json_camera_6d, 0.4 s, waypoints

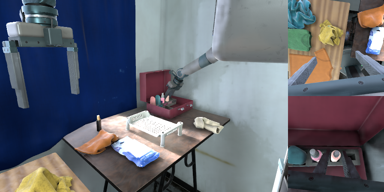R 187 7 1399, -35 67 66, 80 -16 58, 37. L -233 -2 441, 0 96 27, 49 -23 84, 128. Base. Camera 461, 1 -96 -27
{"right": {"position": [0.187, 0.007, 1.399], "rotation": [-0.495, -0.728, 0.474, 0.795, -0.160, 0.585], "gripper": 0.037}, "left": {"position": [-0.233, -0.002, 0.441], "rotation": [-0.870, -0.136, 0.474, 0.493, -0.231, 0.839], "gripper": 0.128}, "base": [0.000, 0.000, 0.000]}

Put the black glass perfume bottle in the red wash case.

{"right": {"position": [0.200, -0.020, 1.371], "rotation": [-0.495, -0.728, 0.474, 0.795, -0.160, 0.585], "gripper": 0.037}, "left": {"position": [-0.233, -0.002, 0.442], "rotation": [-0.870, -0.137, 0.473, 0.493, -0.231, 0.839], "gripper": 0.128}, "base": [0.000, 0.000, 0.000]}
